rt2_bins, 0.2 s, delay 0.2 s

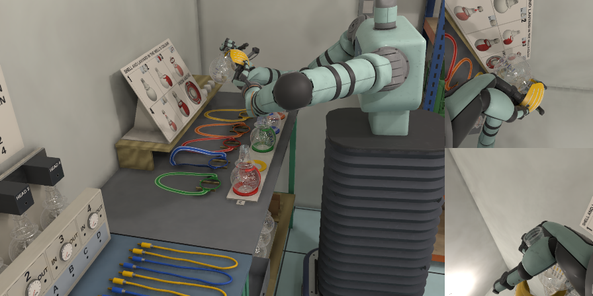R 502 -48 1226, -32 69 65, 93 9 36, 23, tips 13 -9 104, 17 29 61, 5 25 61. L 454 27 1168, -9 -79 61, -74 46 49, 0, tips 12 -33 104, 20 -41 105, 4 -43 105. Base. Camera 261 1410 1596, 18 -87 -47, -98 -18 -5

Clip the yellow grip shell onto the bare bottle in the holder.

0 128 128 128 128 128 128 177 128 128 128 128 128 128 128 128 128 133 126 125 138 138 144 255 128 128 128 128 128 128 128 128 128 128 128 128
